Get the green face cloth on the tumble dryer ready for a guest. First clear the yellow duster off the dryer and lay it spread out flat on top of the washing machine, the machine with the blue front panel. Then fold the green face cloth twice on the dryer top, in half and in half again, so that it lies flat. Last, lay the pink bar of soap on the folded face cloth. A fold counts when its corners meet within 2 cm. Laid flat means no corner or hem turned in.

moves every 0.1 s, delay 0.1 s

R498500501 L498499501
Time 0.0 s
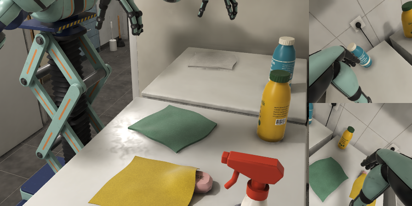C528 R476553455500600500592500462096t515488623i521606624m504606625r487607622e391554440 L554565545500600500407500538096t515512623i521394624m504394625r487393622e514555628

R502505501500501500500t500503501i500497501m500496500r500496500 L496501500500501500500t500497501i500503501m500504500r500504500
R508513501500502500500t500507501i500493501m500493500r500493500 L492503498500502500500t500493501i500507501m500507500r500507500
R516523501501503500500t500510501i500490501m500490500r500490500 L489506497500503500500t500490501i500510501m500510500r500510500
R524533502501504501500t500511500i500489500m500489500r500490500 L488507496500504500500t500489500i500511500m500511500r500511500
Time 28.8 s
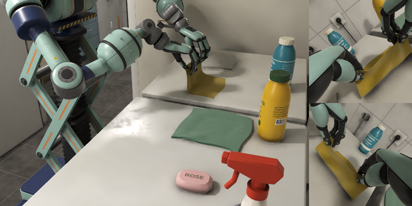C528 R526615527524597501597476504000t516554622i522565625m504565625r488559621e428599475 L540613560519597486423524559000t516443621i521433625m504433624r487437622e504566666

R469523513500500494500e472519503 L468523514496500496500
R468521513500500494500e472517503 L468521514496500496500r500499500
R467515514500500494500e473515503 L467516514497500496500
R469510513500500495500 L468511514498500496500
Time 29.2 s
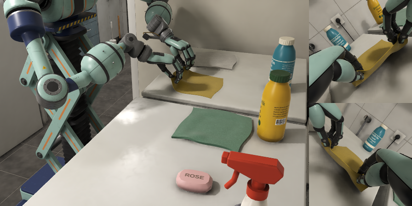C528 R513625532532595502595468504000t516554622i522565625m504565625r488559621e414608476 L527623565525595480425532557000t516443621i521433625m504433624r487438622e498574673

R473506511500500497500 L472506512498501497500r500501500e493505507
R479503509500500498500 L479503509499500498500e496503504
R489501505 L489500504499500499500
Lr500499500
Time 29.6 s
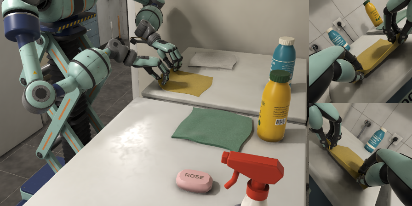C528 R502628537537593502593462504000t516554622i522565625m504565625r488559621e404612477 L516626570530593477426537556000t516443621i521433625m504433624r487437622e493578678

hold
hold
Lr500501500
hold
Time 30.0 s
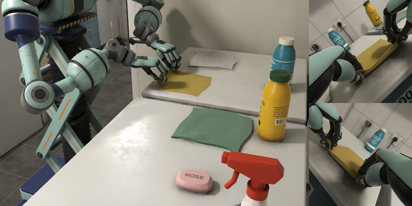C528 R501628537537593502593463504000t516554622i521565625m504565625r488559621e403612477 L515626570530593477426538556000t516443621i521433625m504433624r487437622e493578678

hold
R500500501 L499500501r500499500
hold
hold
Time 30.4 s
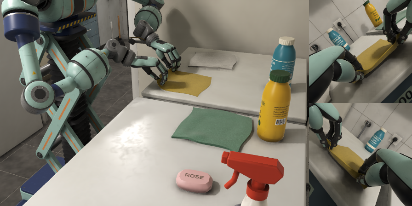C528 R501628537537593502593463504000t516554622i521565625m504565625r488559621e404612477 L515626570530593477426538556000t516443621i521433625m504433624r487438622e493578678

Lt501492496m500502500r500501500
Rt500505498i499492498m500498499r500502500 Lt501498499i500507498m500501500r500499500
Rt499488502i499499499m500502500r500507500 Lt500515503i500502500m500498501r500496500
Rt499477502i500505500m500506500r500511500 Lt500529503i500497500m500496501r500492500
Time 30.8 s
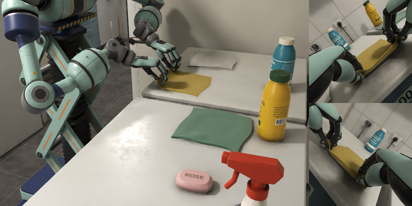C528 R501629537537593502593462504000t516554622i521565625m504565625r488559621e404612477 L515627570530593477426538556000t516444621i521433625m504434624r487437622e492578678

Rt500473502i500506500m500507501r500511500 Lt499532502i499495500m500495501r500492500
Rt499475501 Lt499524500r500495500
Rt499486500r500503500 Lt499511500i500497500
Lt500505500
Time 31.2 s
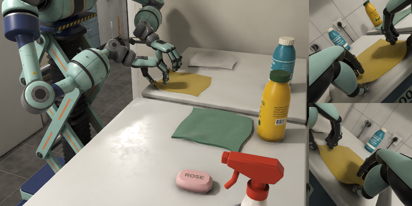C528 R501629537537593502593463504027t516529625i521570625m504571625r488571621e404612477 L515626570530593477426538556029t515474624i521429625m504429625r487429622e492578678

hold
Rt500499500 Lt500503501
Lt500504501
R496497502 L495498502
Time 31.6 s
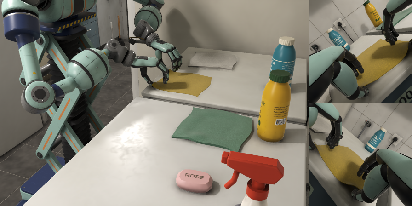C528 R501629537537593502593463504034t515523624i521571625m504571626r488572621e404612477 L515626570530593477426538556033t515476624i521428625m504429625r487428622e492578678

R491495504 L491496504
R490492504500500501500 L491493504501500501500
R493490504500500503500 L493490503502500502500t500499500
R496484503500500507500 L496484501504500505500
